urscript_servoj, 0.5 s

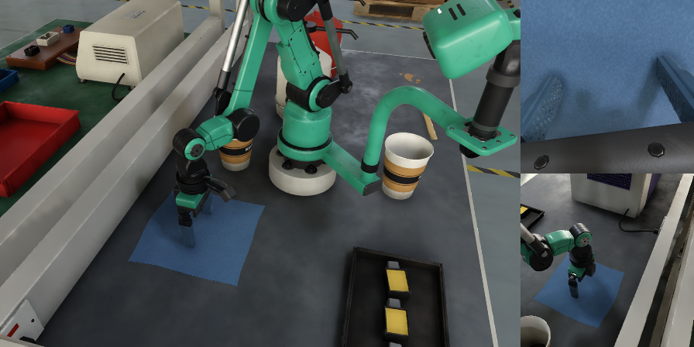R joints -10 27 158 0 90 56, 261 44 18, 0 0 -100, 72 69 0, 76. Camera 442 575 587, -39 -67 -63, -86 50 1
servoj([-0.1683, 0.4676, 2.7609, -0.0002, 1.5709, 0.9780])
rq_move(0)

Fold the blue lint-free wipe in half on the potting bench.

servoj([-0.1683, 0.5059, 2.7974, -0.0002, 1.5711, 0.9779])
